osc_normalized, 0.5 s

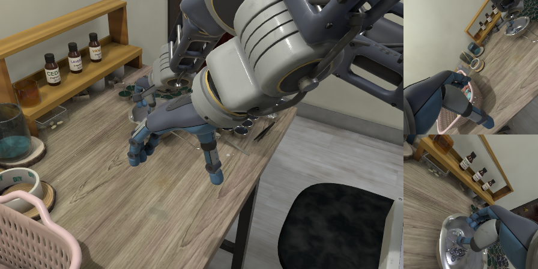R 862 -374 71, 12 -7 -99, 86 -50 14, 33, tips 12 17 104, 18 63 106, 4 62 105, -10 62 102. L 569 -24 275, 0 0 -100, -100 0 0, 81, tips 13 10 103, 18 -89 104, 3 -89 105, -11 -90 102. Camera 394 295 584, 34 -73 -59, -89 -45 5

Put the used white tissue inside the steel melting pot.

[-0.251, -0.025, 0.499, 0.006, 0.023, 0.133, -0.09, -0.001, -0.036, 0.001, 0.000, 0.036, -0.001, 0.000, 0.038, 0.000, 0.001, 0.041, 0.000, 0.000, 0.000, 0.000, 0.000, 0.000, 0.000, -1.00, 0.000, 0.000, 0.000, 0.000, 0.000, 0.000, 0.000, 0.000, 0.000, 0.000, 0.000, 0.000]
